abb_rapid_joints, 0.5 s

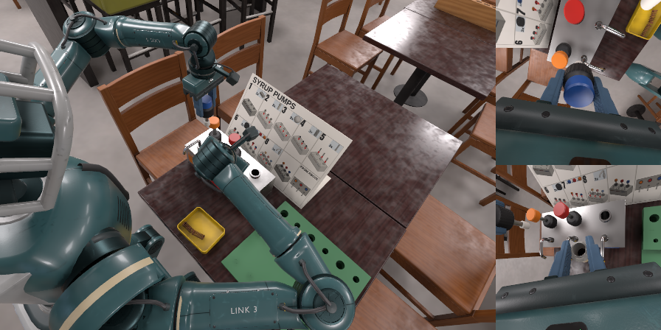R joints 93 47 -75 133 -109 79 -99, 418 -84 285, 55 32 -77, 19 -95 -26, 24. L joints 110 24 -91 85 -72 98 161, 478 84 304, 0 0 -100, -99 -14 0, 44. Torso joints 340. Base. Camera 122 -376 850, 45 35 -82, 69 -72 7
T_ROB_R: MoveAbsJ [93.3,47.3,-74.6,133.5,-108.9,79.2,-98.8], vmax, fine, tool0;
T_ROB_R: g_MoveTo 24.3;
T_ROB_L: MoveAbsJ [109.8,24.2,-91.1,85.4,-72.4,98.3,160.6], vmax, fine, tool0;
T_ROB_L: g_MoveTo 43.8;
Set_torso [339.8];
Set_base [0.0,0.0,0.0];

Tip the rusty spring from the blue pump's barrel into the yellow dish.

T_ROB_R: MoveAbsJ [77.6,59.0,-67.7,138.1,-77.1,61.0,-125.4], vmax, fine, tool0;
T_ROB_R: g_MoveTo 15.1;
T_ROB_L: MoveAbsJ [109.8,24.2,-91.1,85.4,-72.4,98.3,160.5], vmax, fine, tool0;
T_ROB_L: g_MoveTo 33.7;
Set_base [0.1,0.0,0.0];
